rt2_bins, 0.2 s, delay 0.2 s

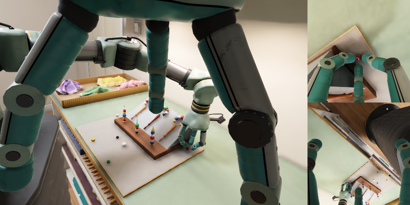R 330 -172 360, 0 0 -100, -57 82 0, 142, tips 0 -82 147, 71 41 147, -71 41 147. L 618 203 39, -3 8 -100, 31 -95 -8, 15, tips 0 16 147, 13 -8 147, -13 -8 146. Base. Camera 299 -282 448, 29 87 -41, 95 -29 7

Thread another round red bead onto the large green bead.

0 128 128 128 128 128 128 0 128 128 128 128 128 128 128 128 128 127 129 124 128 128 128 228 128 128 128 128 128 128 128 128 128 128 128 128
